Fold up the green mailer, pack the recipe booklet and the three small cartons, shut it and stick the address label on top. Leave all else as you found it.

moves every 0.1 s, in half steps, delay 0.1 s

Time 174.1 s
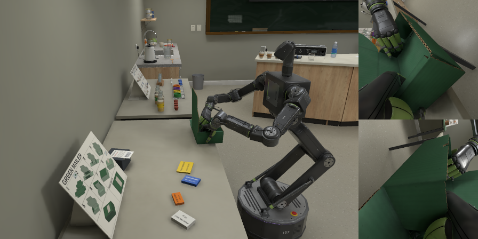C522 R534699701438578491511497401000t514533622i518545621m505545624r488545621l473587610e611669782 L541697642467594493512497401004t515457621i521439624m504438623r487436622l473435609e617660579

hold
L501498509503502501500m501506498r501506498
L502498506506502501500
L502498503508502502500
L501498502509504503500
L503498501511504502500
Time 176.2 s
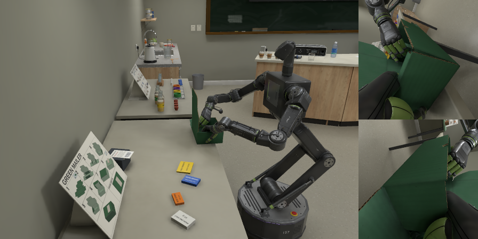C522 R534699702438578491511497401000t514533622i518545621m505545624r488545621l473587610e611669782 L540697642450586507505510401004t518457622i521439624m504438624r488438622l473436609e625665575

L498534504
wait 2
Lt501478489i499512496m500504498r500505498
Lt500485493i499507497m500501499r500504499
Lt499491496i500504498m500500499r500503499l500501500
Lt498494498i500503499m500499500r500502499
Lt498496499i500501500l499500500
L499536503495500510500t497497499m500498501
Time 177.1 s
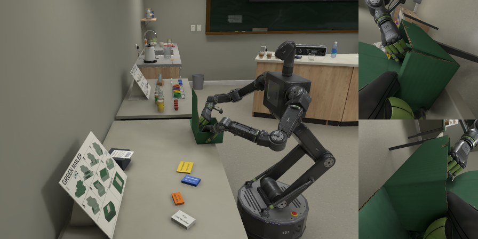C522 R534699702438578491511497401000t514533622i518545621m505545624r488545621l473587610e611669782 L540697642449586507505511401006t518459622i521439624m504437624r488438622l473436609e625665575

Lt498498499i500499500r500501500
Lt498499499
Lt498499500
Li500499500m500499500
Lt499495499i500501500m499500500
L503534501492498503500t500484494i500507498m500503499r500503499l500501500
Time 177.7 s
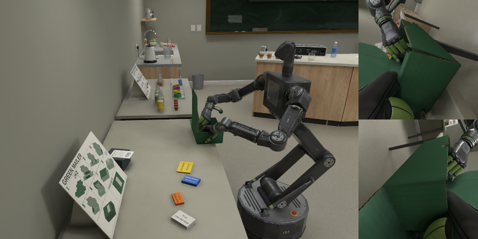C522 R534699702438578491511497401000t514533622i518545621m505545624r488546621l473587610e611669782 L539697642447585508505512401010t517462623i521438624m504435625r488438622l472436609e625665575

L503532501491498501500t502472486i499514495m500507497r500505498
L502528503491498497500t504468483i499516494m501508497l500502500
L502524506490498492500t504469483m500507498
L502518506490496492500i500516494
L503514505492496491500l500502500
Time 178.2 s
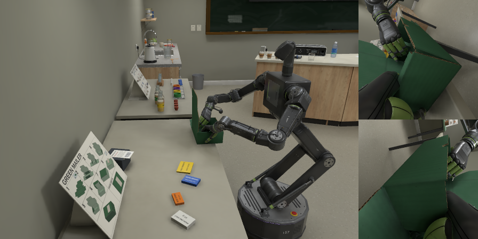C522 R534699702438578491511497401000t514533622i518545621m505545624r488545621l473587610e611669782 L540697642452587503507508401004t515459623i520440624m504439623r487439621l472437609e623664576

L504510507492496488500
L504506507493496485500t505469482
L504504507493498485500
L504500507493498485500
L505500508497498488500
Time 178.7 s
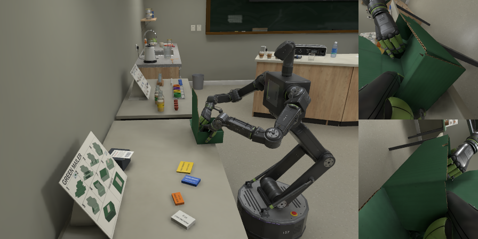C522 R534699702438578491511497401000t514533622i518545621m505545624r488545621l473587610e611669782 L540697642460592496510500401004t515459623i522441624m504440623r487440621l472439609e619662578

L504498507497498492500
hold
L502500506
L502500506501500497500
L502500503503502498500
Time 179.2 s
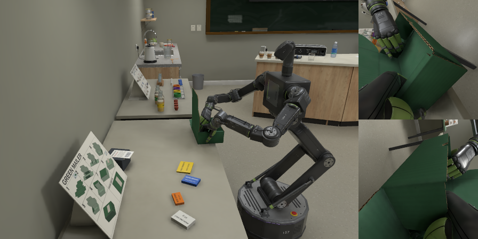C522 R534699702438578491511497401000t514533622i518545621m505545624r488545621l473587610e611669782 L541697642465593493512497401004t516459623i522441624m504440623r487440621l472439609e617661579

L501500502506502498500
L502500499509502499500
L502500499510504501500
L502500496510504501500
L503500493510502501500
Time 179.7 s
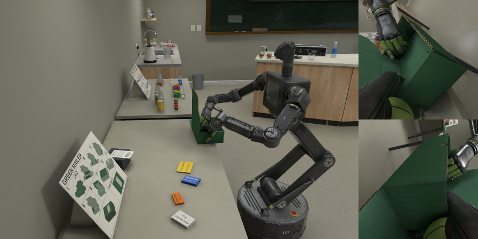C522 R534699702438578491511497401000t514533622i518545621m505545624r488546621l473587610e611669782 L541697642465594500509503400003t516458622i522440624m504440624r487440621l472439609e619662579

L501500494510502501500
L501502494509502499500
L501502494506502498500t504470483i498517492m501507497r501504499l501502499
hold
hold
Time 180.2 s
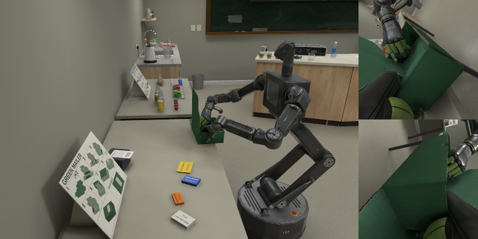C522 R534699702438578490511496401000t514533622i518545621m505545624r488546621l473587610e611669782 L541697642464593509506512401003t516457622i521439625m504439624r487439621l472437609e621663578

hold
L501502497499498506500
L499502498498498511500
L496506500496498517500t504471484i500518493
L494510502495498522500
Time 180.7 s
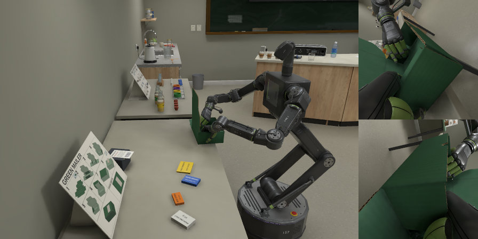C522 R534699701438578490511496401000t514533622i518545621m505545624r488546621l473587610e611669782 L541697642461592508505511401003t516457622i520439624m505439624r488438622l472437609e622664577

L497512502496498519500
L496516500497498514500
L496522500498498511500
L498528501498500511500
L498532501498500511500t503470483i500516493m499506497l500502500
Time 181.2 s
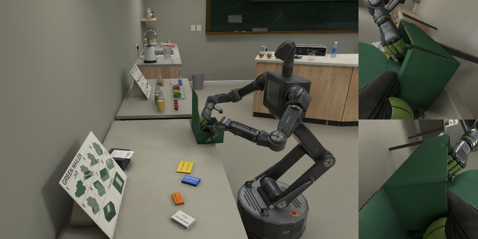C522 R534699702438578491511497401000t514533622i518545621m505545624r488546621l473587610e611669782 L540697642450586506505510401003t517457622i520439624m505439624r488438622l473437609e625665576

L498536501495498510500
hold
L497536502496500512500
hold
hold
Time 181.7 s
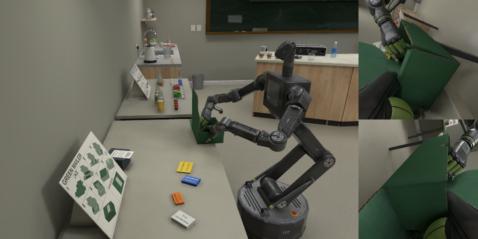C522 R534699702438578491511497401000t514533622i518545621m505545624r488546621l473587610e611669782 L540697642449586507505511401003t517457622i520440624m504438624r488438622l473437609e625666576

Lt503473486i500514495m501506498
Lt501480491i500510497m501503499r500504499
Lt500487495i500506499m500501500r500503499
Lt500491497i499504499
Lt499494498i500503499m500499500r500502499l500502500
Lt499495498i500502499
L498538501t498497499i500501500m500499500
Lt498498499r500501500
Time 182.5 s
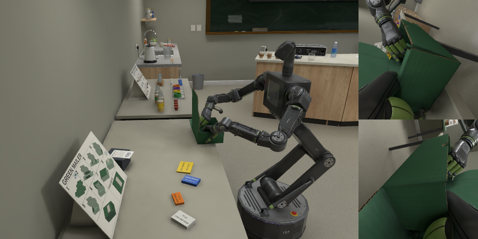C522 R534699702438578491511497401000t514533622i518545621m505545624r488546621l473587610e611669782 L540697642448585508505512401006t517459623i521439624m504437624r488438622l473437610e626666576

Li499500500
Lt498498500m500499501
Lt499495498i500501499r500502499
L500536500491498504500t501484494i500508498m500503499r500503499
L501534502489498502500t503471486i500514495m500507497r500505498l499502499
L499530503490498499500t504468482i499517493m500508496l499503499
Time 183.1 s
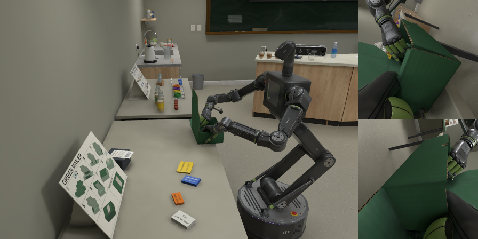C522 R534699702438578491511497401000t514533622i518545621m505545624r488546621l473587610e611669782 L540697642449585507505511401005t516459623i521439624m504438624r488438622l473437610e625666576

L500526504490496495500t504468482m500508497
L502522506488496493500i500517493
L502518506489496490500
L502514506491494489500
L503510505492496488500
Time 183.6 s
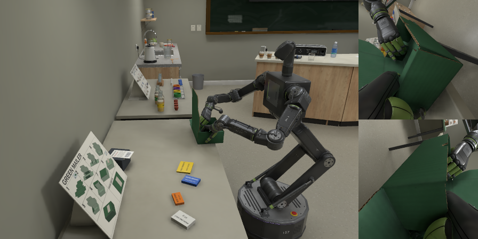C522 R534699702438578491511497401000t514533622i518545621m505545624r488546621l473587610e611669782 L540697642455589500508505400003t515458623i522440624m504439624r487439621l472439609e622664577

L504506507493496485500
L504502507493496485500
L504500507494498487500
L503498508496498491500
L503498508498498494500
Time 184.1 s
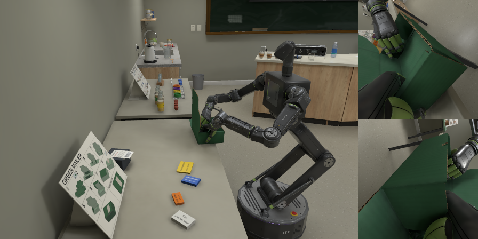C522 R534699702438578491511497401000t514533622i518545621m505545624r488546621l473587610e611669782 L541697642464593494511498401003t516459623i522440624m504440623r488440621l472440609e618662579

hold
L503500505501500497500
hold
L502500503503502498500
L503500501506502498500
L502500499509502499500
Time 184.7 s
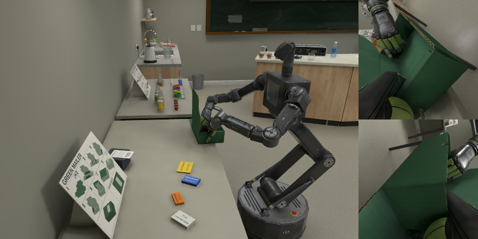C522 R534699702438578491511497401000t514533622i518545621m505545624r488546621l473587610e611669782 L541697643465594495511499401003t516459623i522440624m504440623r488440621l472440609e618662580

L501500497510504501500
L502500496510504501500
L501500494510502501500i498517493m501506498l501502500
L500500493510502501500
L500500493509502499500
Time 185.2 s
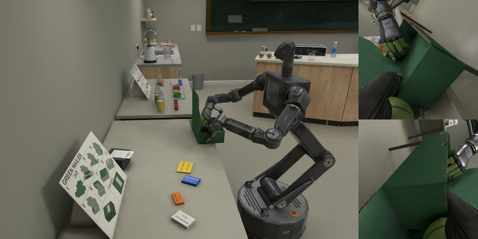C522 R534699702438578490511496401000t514533622i518545621m505545624r488546621l473587610e611669782 L541697642464593505507508401003t516458623i521440625m504439624r487439621l472439609e620663578

L502500492509502499500
hold
L500500493504500500500
hold
Li499519492l502504499
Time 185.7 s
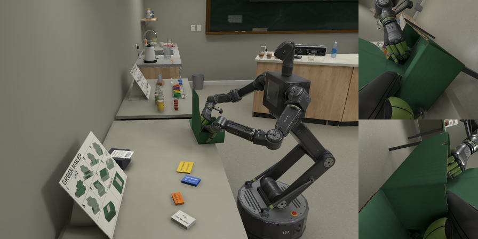C522 R534699701438578490511496401000t514533622i518545621m505545624r488546621l473587610e611669782 L541697642464593511504514401003t516457622i521439625m504439624r487439621l472438610e621664578

hold
hold
L498502497498496504500
L496504498496496512500
L494508499495496518500
L494510502492496522500e517504489
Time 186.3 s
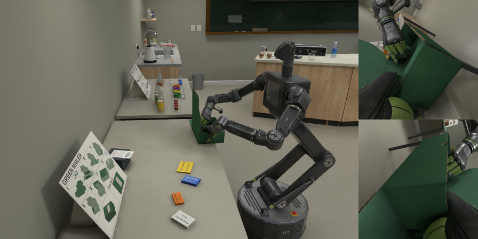C522 R534699701438578490511497401000t514533622i518545621m505545624r488546621l473587610e611669782 L541697642459591509504512401003t516457622i520439625m504439624r487438621l473438610e622665578

L494514502496496519500t503470483
L494518502497498514500
L494524502498498511500
L494530502498498511500t503469483i500517493l499503499
L496534500
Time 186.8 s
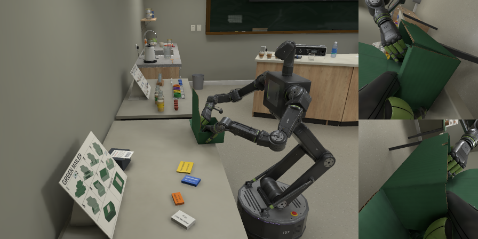C522 R534699702438578491511497401000t514533622i518545621m505545624r488546621l473587610e611669782 L540697642450586507505511401003t517457623i520439624m505439624r487438622l473438610e625665576

L496538500496500512500
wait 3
Lt501475487i499513495m500505498r500504499
Lt500483492i499509497m500503499r500503499l500502500
Lt499488495i499506498m500501499r500502499
Lt499491497i499504499
Lt499494498i499503499m499500500
Lt498495498i499502499r500501500
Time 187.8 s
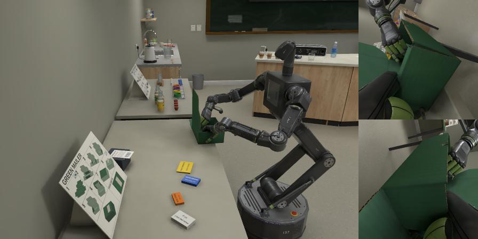C522 R534699702438578491511497401000t514533622i518545621m505545624r488546621l473587610e611669782 L540697642449586507505512401005t518459623i521439625m505438624r487438621l473438610e625666576

Lt498496499m500499501
Lt498497499i500501500
Lt498497499
Lt498497499
Lt498498500i500501500
L498536501491498508500m500499500
L500532500i500500499
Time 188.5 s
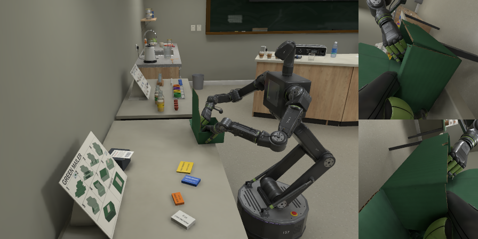C522 R534699702438578491511497401000t514533622i518545621m505545624r488546621l473587610e611669782 L540697642448585508505512401008t517461624i521439625m504437625r487439622l473438610e626666576

L499526503490496507500t499497499i500501500m499500500
L500518504487494506500m500501500
L502512506487494506500
L501508509485492507500
L501506509482490505500
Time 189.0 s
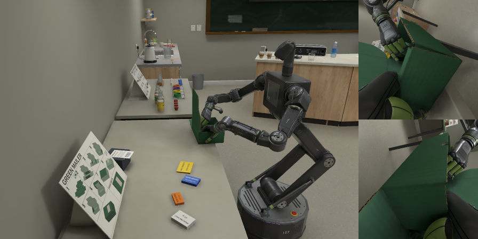C522 R534699701438578491511497401000t514533622i518545621m505545624r488546621l473587610e611669782 L540697642448585503507508401008t515461624i521438625m504437625r487438622l473438610e625666576

L500504507481488503500
L499506506485490503500
L499510506491494501500
L499514503
L501516502
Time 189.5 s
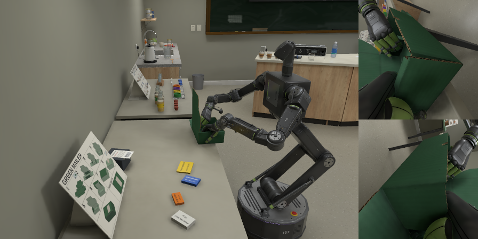C522 R534699702438578491511497401000t514533622i518545621m505545624r488546621l473587610e611669782 L540698643447584488515496401009t514462624i521439625m504438625r487439622l473439609e623666577

L500522500
L500526500t502495499i500499500
L501528497
L501530497
hold
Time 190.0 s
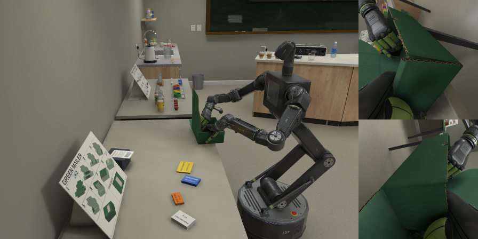C522 R534699702438578491511497401000t514533622i518545621m505545624r488546621l473587610e611669782 L540698643446583488516496401010t514464625i520441624m504438625r487439622l473439609e624666578

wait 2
L501524497t502490497i501501500m500501499r500501500l500501500
L501518497
L501510497497502499500t502490497
L499500498500502500500r500501500
L500492500501502502500
L500484500502504503500
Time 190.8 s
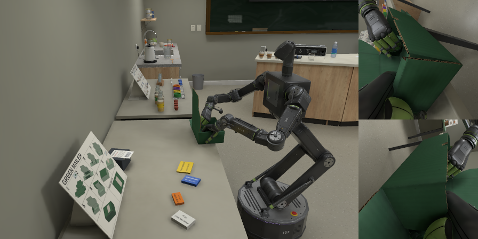C522 R534699702438578490511496401000t514533622i518545621m505545624r488546621l473587610e611669782 L540698643446584489515496401009t514463624i520440624m504439624r487440622l473440609e624666577

L500480500508508505500t500493498r500502499
L502480499512508507500
L502486499510506505500
L500494500507506503500i500502500
L500500500t499492498i500502500l500501500
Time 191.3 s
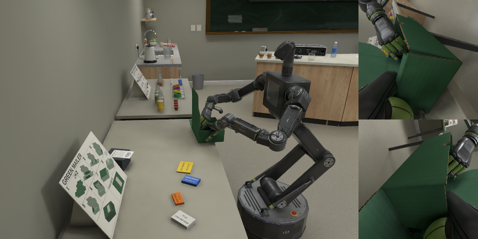C522 R534699702438578490511496401000t514533622i518545621m505545624r488545621l473587610e611669782 L540695643443582497510503401008t515462624i521441624m504439624r487440621l473440609e625665575

L500504500t499491497r501501500
L500510500501500502500
L500512500i500502499l501501499
L500514500
L500514500t498492497
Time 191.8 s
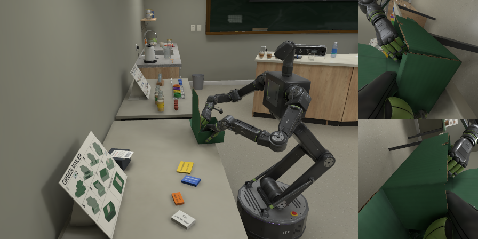C522 R534699701438578491511496401000t514533622i518545621m505545624r488545621l473587610e611669782 L540696643443582498509504400007t515462624i521441624m504439624r488440622l473440609e626666575

L500520500l500499500
L499524498
L501528497l499499500
L501530497t502491497i500501500
hold
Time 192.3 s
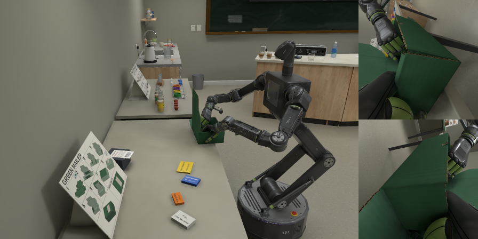C522 R534699702438578491511497401000t514533622i518545621m505545624r488546621l473587610e611669782 L540697643443582499510505401007t514462624i521441624m504439624r488441622l472440609e626666575

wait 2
L499530498t501496499i500501500
L499532498t500500501i500500499
L501536497t500502500i500498500m500498500r500498500l500498500
L500538496497500502500t500503499i500495500m500495500r500495500l500495500
L500540496t501509499i500493501m500494500r500492500l500492500
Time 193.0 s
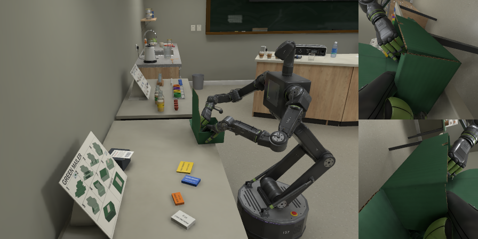C522 R534699702438578491511497401000t514533622i518545621m505545624r488546621l473587610e611669782 L540698643443582499510506401011t513465625i521440624m504438624r488440622l472438609e626666575

L500542496t501510500i500495501m500497501l500493500
L500542493t501508500i500497501m500499501
Lt501503500m500500501
Lt501500500i500499500
hold
hold
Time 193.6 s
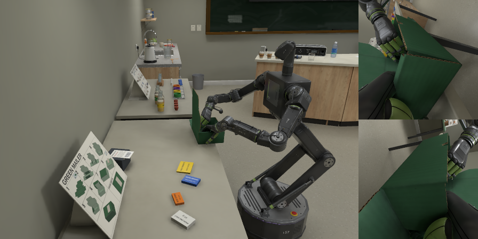C522 R534699702438578490511496401000t514533622i518545621m505545624r488546621l473588610e611669782 L540698644445583499510505401026t515474624i521433625m504433625r488433622l472431609e626667576

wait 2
L498542489495502508500
L498544489
L498546489497502509500
L497548488496500512500
L499552487494500513500
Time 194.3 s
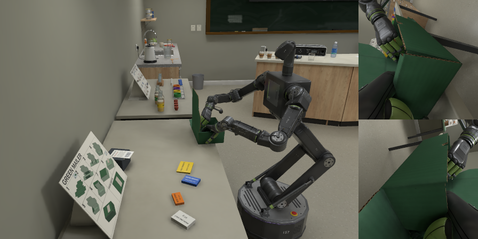C522 R534699702438578490511496401000t514533622i518545621m505545624r488546621l473588610e611669782 L540698644443582499510506401026t515474624i521433625m504433625r488433622l472431609e626667576

L499554487494502513500
L499556487
L497558485495502510500
hold
hold
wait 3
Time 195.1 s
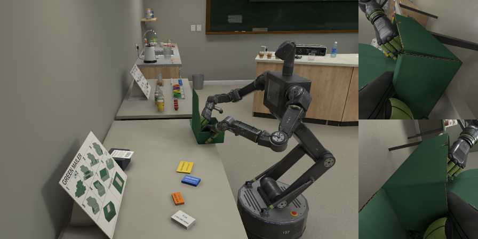C522 R534699702438578490511496401000t514533622i518545621m505545624r488546621l473588610e611669782 L539698644441580498510506401026t515474624i521433625m504433625r488433622l472431609e626667576

L499554487t500490500i500504500m500505500r500505500l500505500
L500548488495502508500
L500538488t500495500i500504500m500505500r500505500l500505500
L499528491497502507500t500501500i500505500m500505500r500505500l500505500
L500518493499502506500
L501508494500504504500t500499500m500501500
